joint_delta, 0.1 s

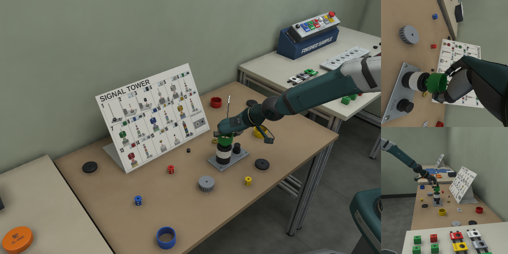R joints 44 15 116 -1 -49, 455 -410 135, -7 -57 -82, 99 -12 0, 33, tips 16 14 124, 16 79 125, 7 45 63. Torso joints 480. Base. Camera 769 405 827, -17 -78 -61, -98 22 1

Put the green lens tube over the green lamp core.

R499516509474500485t501515498i501485498m500500500 B500500500
